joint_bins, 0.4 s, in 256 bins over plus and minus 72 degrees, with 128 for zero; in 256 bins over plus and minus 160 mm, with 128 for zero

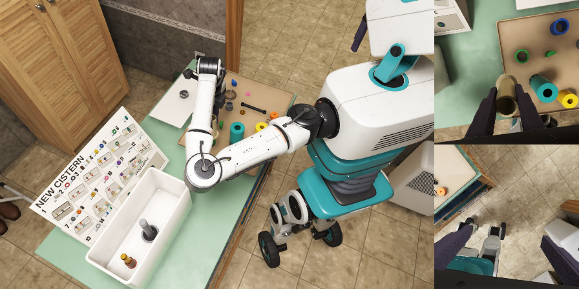R joints 123 48 -85 115 124 -106 73, 335 -191 1179, 0 0 -100, 0 -100 0, 128. L joints 86 107 -69 129 -78 102 70, 255 441 1044, 0 -1 -100, 72 -70 1, 32. Torso joints 397. Base. Camera -344 604 1849, 53 -16 -83, -30 -96 0

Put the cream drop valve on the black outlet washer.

128 128 128 128 128 128 128 255 115 156 136 117 132 123 89 1 129 128 128 128
